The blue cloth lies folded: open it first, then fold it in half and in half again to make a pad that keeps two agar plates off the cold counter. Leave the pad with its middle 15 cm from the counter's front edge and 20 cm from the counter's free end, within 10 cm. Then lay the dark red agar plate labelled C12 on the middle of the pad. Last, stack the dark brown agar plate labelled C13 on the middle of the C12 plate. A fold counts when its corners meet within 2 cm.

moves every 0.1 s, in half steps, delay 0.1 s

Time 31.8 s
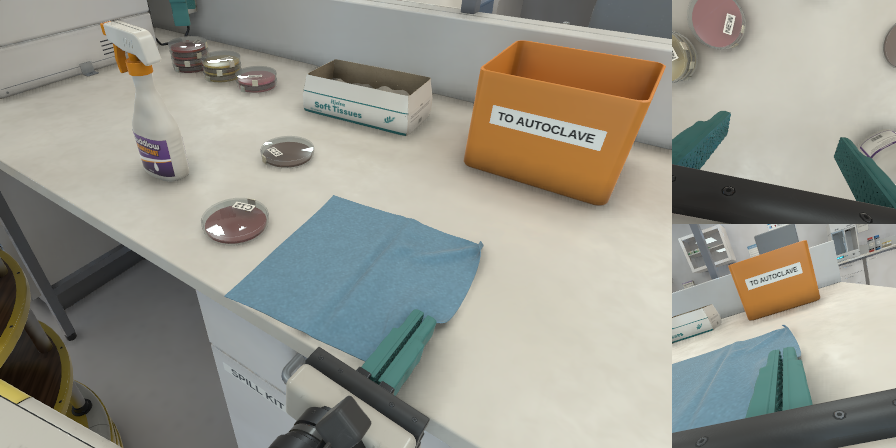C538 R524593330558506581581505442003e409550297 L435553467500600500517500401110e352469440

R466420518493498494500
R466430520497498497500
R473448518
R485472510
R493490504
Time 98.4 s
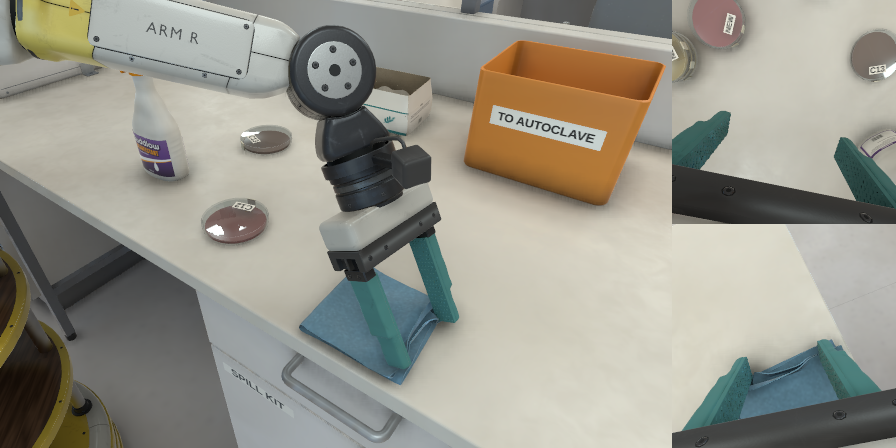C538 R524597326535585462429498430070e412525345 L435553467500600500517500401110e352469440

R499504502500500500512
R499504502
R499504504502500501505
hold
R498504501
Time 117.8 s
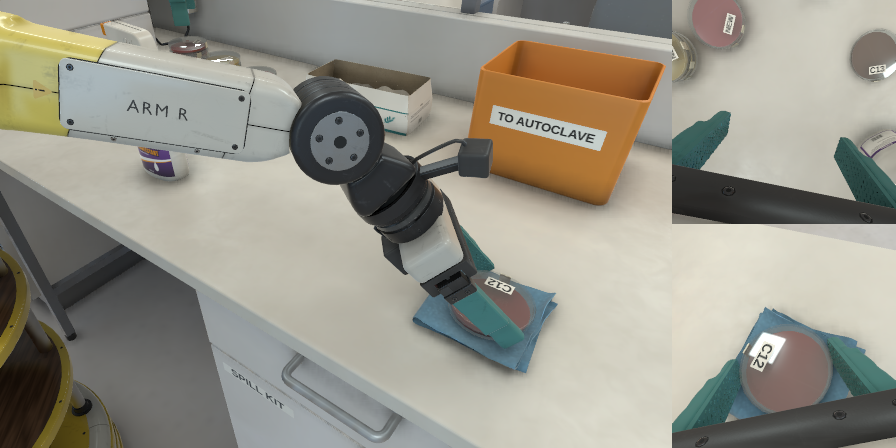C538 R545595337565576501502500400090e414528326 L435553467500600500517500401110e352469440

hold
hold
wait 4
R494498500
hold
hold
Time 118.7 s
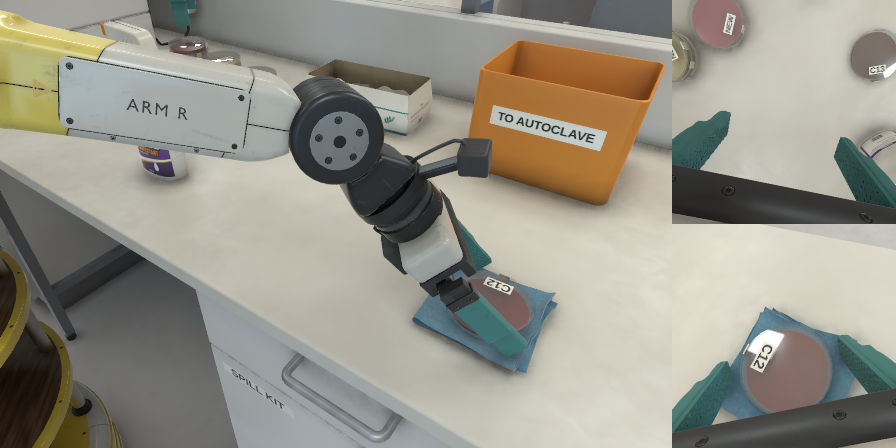C538 R545595337566576501502500400110e414528326 L435553467500600500517500401110e352469440

hold
hold
R496470499
R493442504500498500500
R476434527499490504500
R458448551496478507500
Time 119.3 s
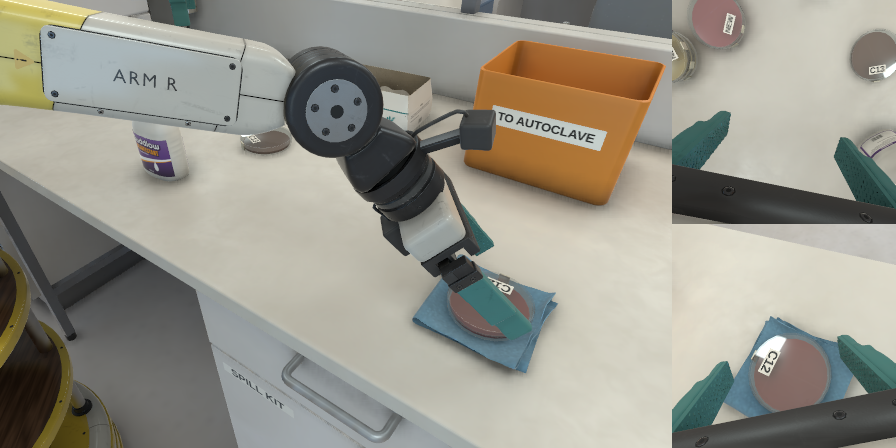C538 R544587338565576502503499400110e413525326 L435553467500600500517500401110e352469440

R446468572495468511500
R437490583494464513500e490474491
R435500588495462511500
R434498586497460510500
R434498586497460510500
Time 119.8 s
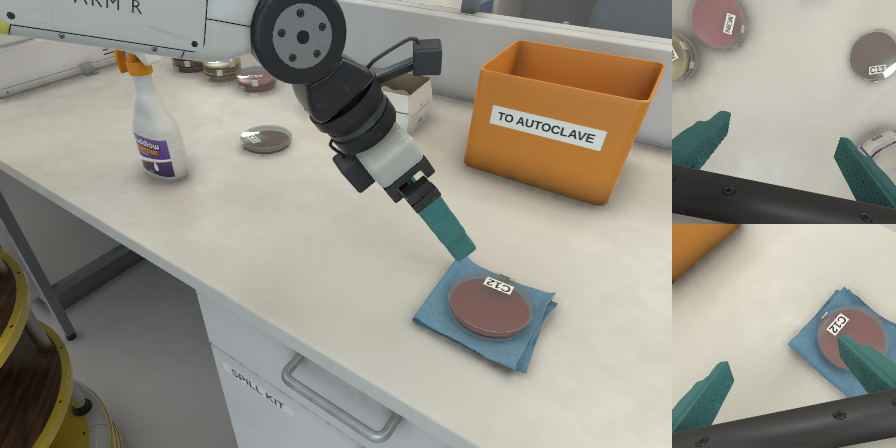C538 R529582360555582517534496406110e408512324 L435553467500600500517500401110e352469440

R434498586497460510500
R433500588500458508500
R434498586500458506500
R434496586503460505500
R433496588503460503500
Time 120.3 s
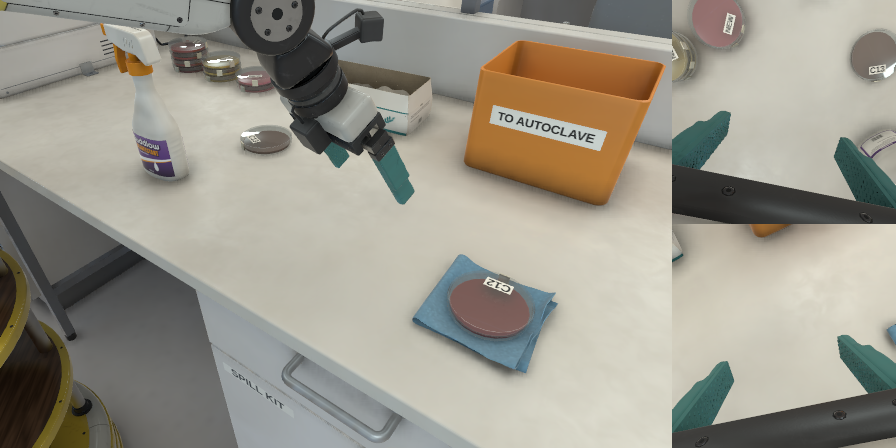C538 R512582383539586534568498426110e406508323 L435553467500600500517500401110e352469440

R434498586503458503500
R434498586505458503500e513526506
R434498584506460502500e513528506
R434498584506460500500
R434496586509460498500
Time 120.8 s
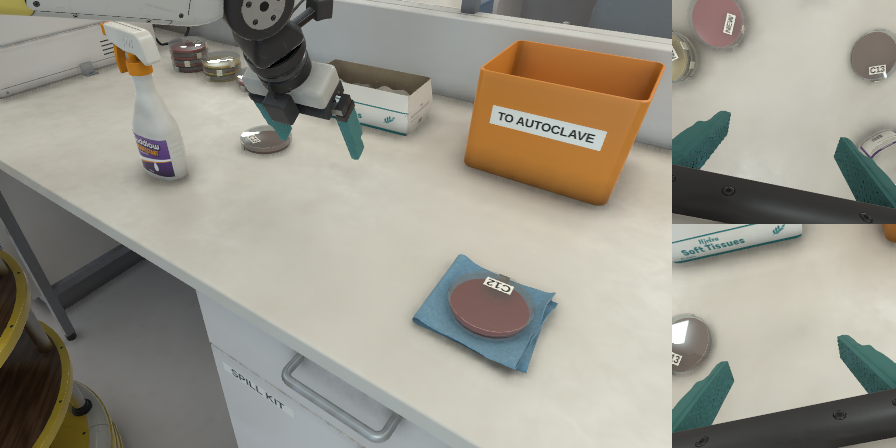C538 R496582405523585547589502454110e407510323 L435553467500600500517500401110e352469440

R434496586511460499500
R434494584511460497500
R434496584513462497500
R435502582514462495500
R439510575514466495500
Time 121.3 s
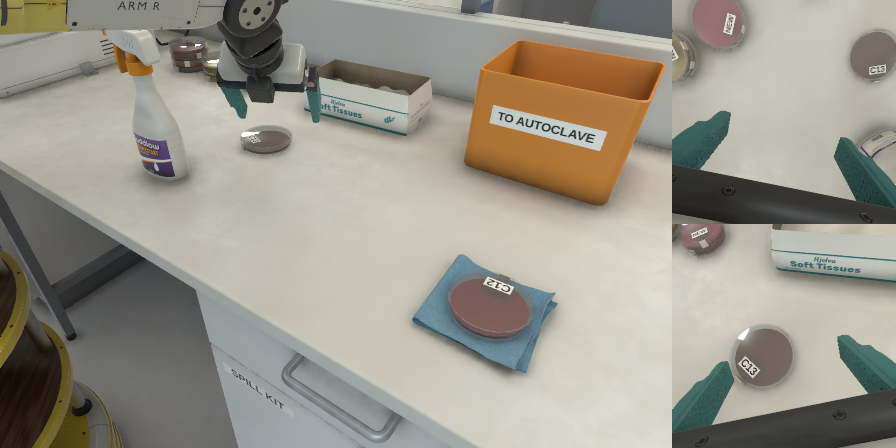C538 R477582431503579562600502494110e410516328 L435553467500600500517500401110e352469440

R461526547509478498500
R485540517
R496530501
hold
hold
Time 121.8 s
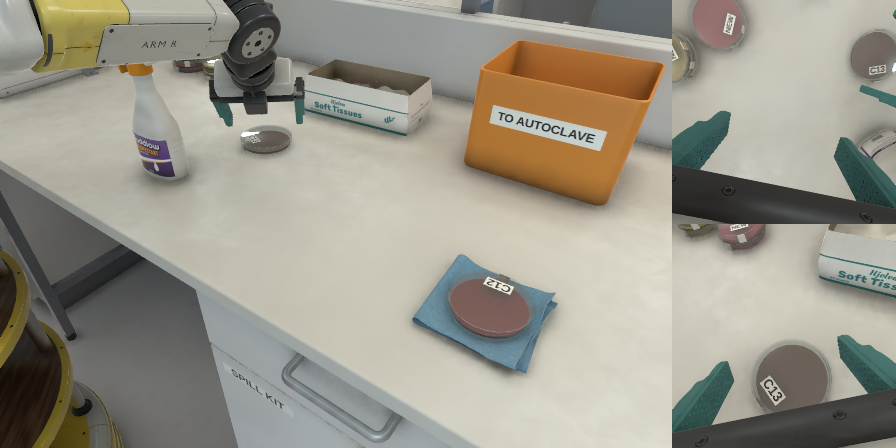C538 R470589440495576565600500507110e413524332 L435553467500600500517500401110e352469440

hold
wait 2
R501498498
R501498496
hold
hold
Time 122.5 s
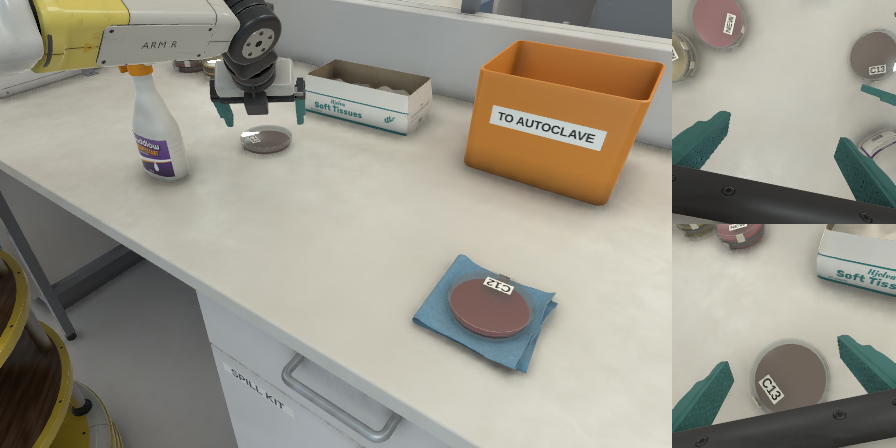C538 R470589439495576565600500507110e413524332 L435553467500600500517500401110e352469440

hold
R498514499
R498528501
R496536501
R496532501501500498500e507530498
R496518499e505524497
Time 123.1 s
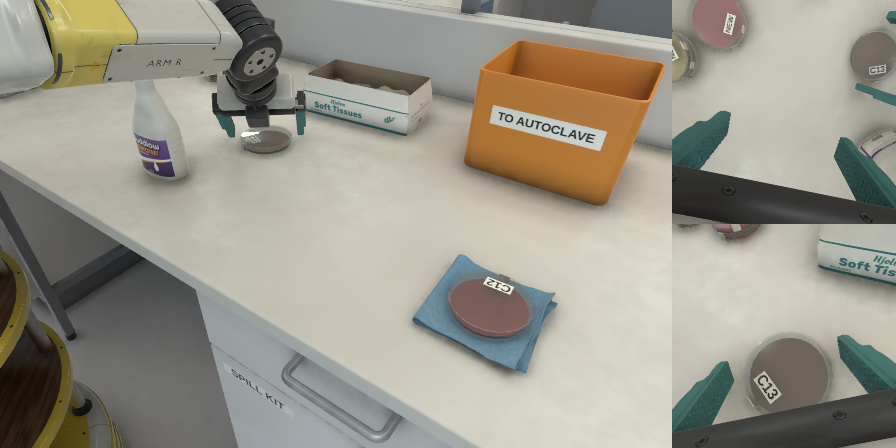C538 R470594440495576565600500507110e414527332 L435553467500600500517500401110e352469440

R499504498e503512503
Re500506506
R498498499502500501495
hold
R498498499500500500500
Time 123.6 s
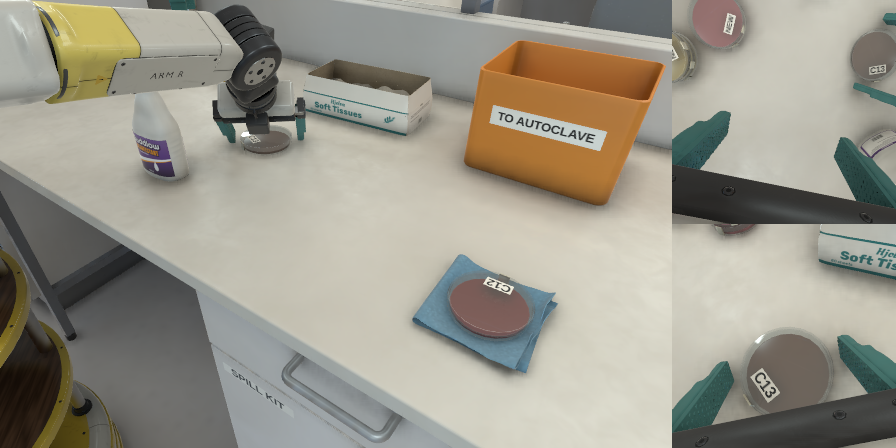C538 R470597439495575566600500507110e414529331 L435553467500600500517500401110e352469440

hold
R498498499500500500495
hold
R497498497500500500495
hold
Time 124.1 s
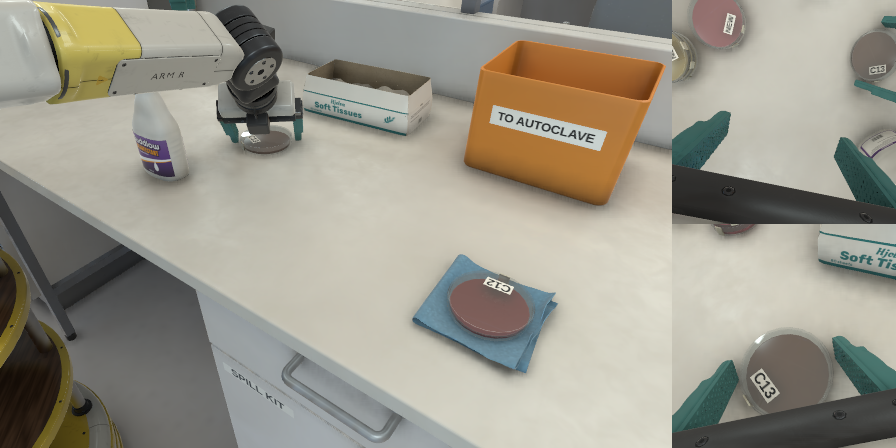C538 R470597440495575566600500507100e414529331 L435553467500600500517500401110e352469440

R498498499500500500495
hold
R498498499501500498495
hold
R499498498500500500500
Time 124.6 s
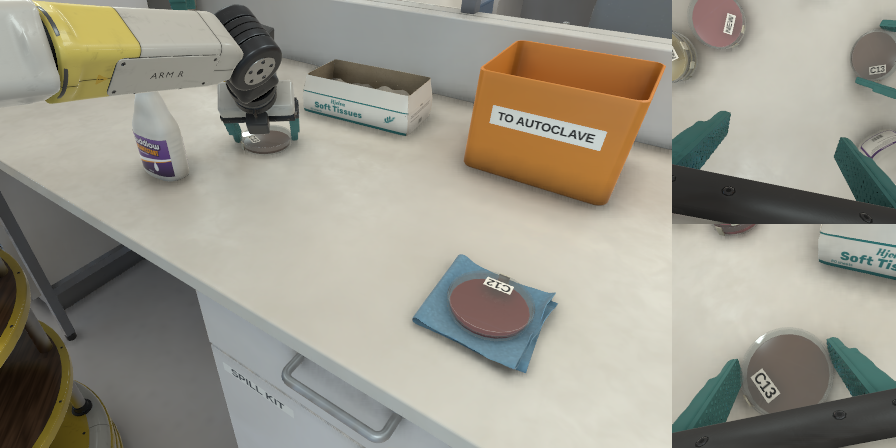C538 R470596440496575566600500507089e414529331 L435553467500600500517500401110e352469440

hold
R496498499500500500495
hold
hold
R498470499
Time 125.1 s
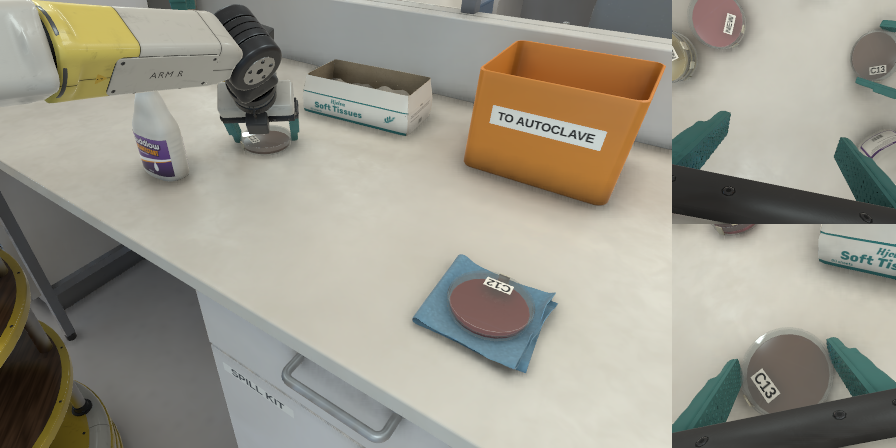C538 R470596440496575566600500507088e414529331 L435553467500600500517500401110e352469440

R502444494500502500500
R520440470496512501500
R540454442491524504500
R553474423488532505500
R559494416488538505500
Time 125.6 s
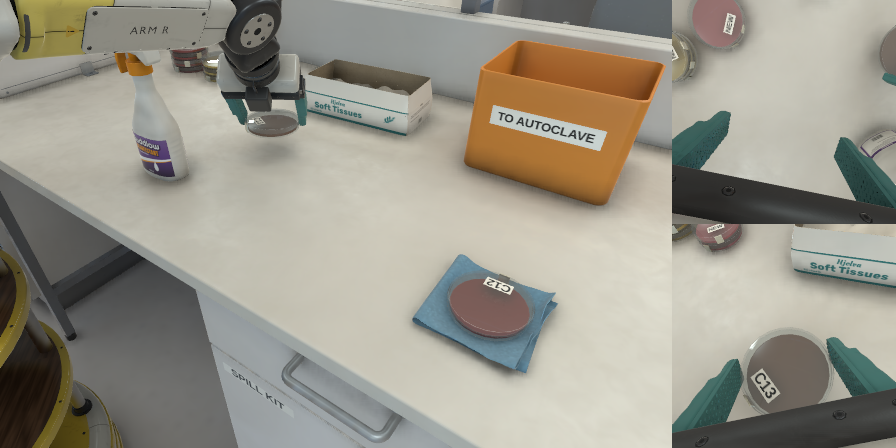C538 R475586433501578563600501498088e412521329 L435553467500600500517500401110e352469440

R564500414489540503500
R563500411489540503500
R562500413489540501500
R562500413492540500500
R562498413494540500500
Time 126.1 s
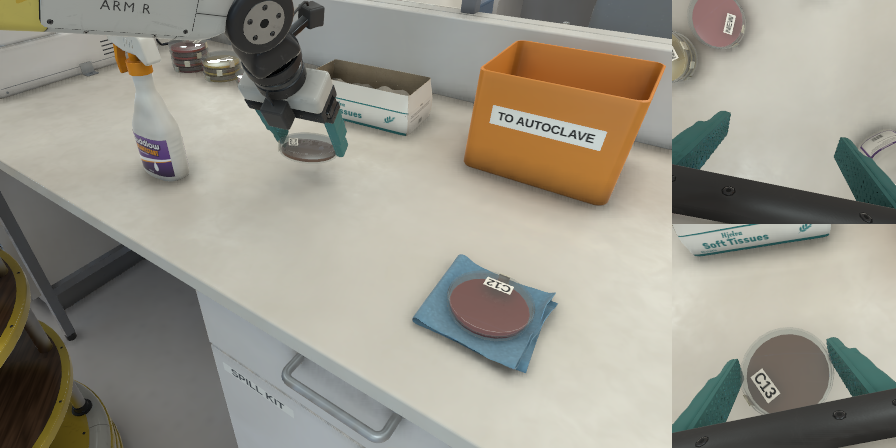C538 R494585408521584550591503458088e408513324 L435553467500600500517500401110e352469440

R562498413494540498500e499498496
R560500413495540497500e501502496
R563498411497542497500
R562496413499542496500
R562498413497540495500
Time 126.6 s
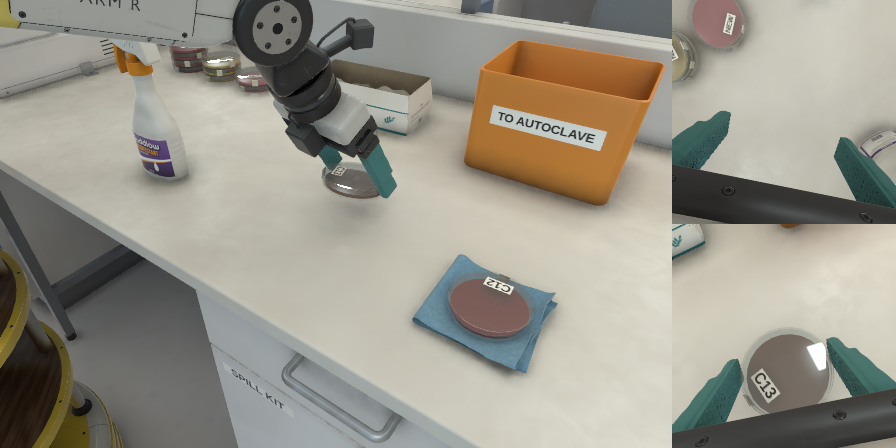C538 R512585384538585535568500427088e407510322 L435553467500600500517500401110e352469440

R560498413500540494500
R560498414502540492500
R560496413503540490500
R560496413503540490500
R560496413503540488500
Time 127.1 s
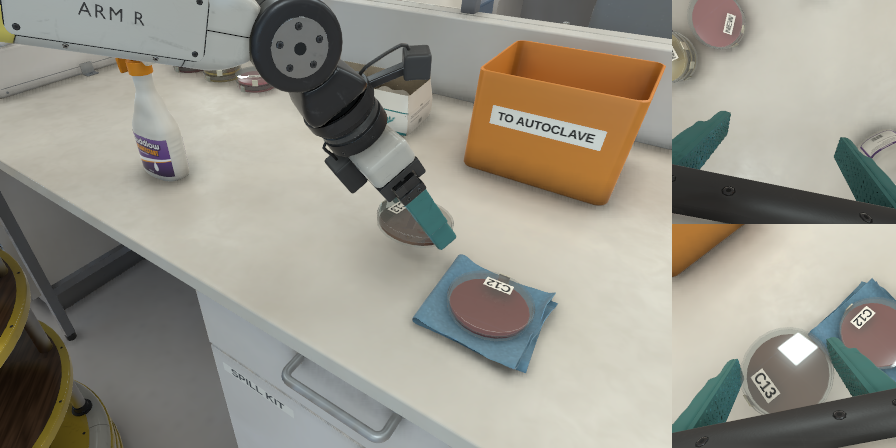C538 R529585360554582519536498407088e408512323 L435553467500600500517500401110e352469440

R560498414503540488500
R557500418506538487500
R550508428506532487500
R529518454502520492500
R506528485
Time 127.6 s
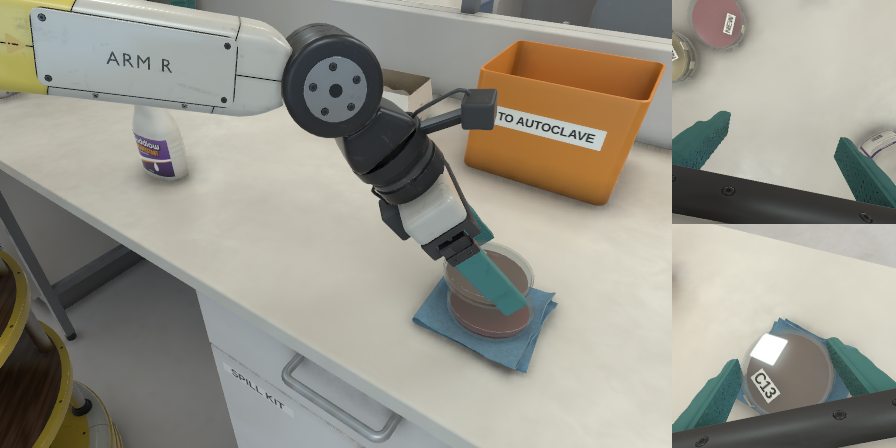C538 R545586338565576502503500400088e412523326 L435553467500600500517500401110e352469440

R496524499
R496518501501500498522
hold
hold
hold
